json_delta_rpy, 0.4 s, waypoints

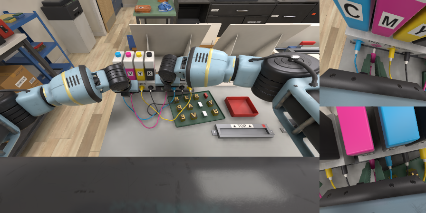R 593 -35 40, 39 0 -92, 1 -100 0, 13. L 569 153 41, 49 0 -87, 1 -100 1, 13. Base. Head 0 54. Camera 149 0 494, 58 0 -81, 0 -100 0

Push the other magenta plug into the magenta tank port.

{"right": {"position": {"x": -2.9, "y": 0.9, "z": 0.1}, "rotation": {"roll": 0.0, "pitch": 0.4, "yaw": 0.2}, "grip": 0.00}, "left": {"position": {"x": 2.8, "y": -1.7, "z": 1.3}, "grip": 0.00}, "head": {"pan": 0.0, "tilt": -0.1}}
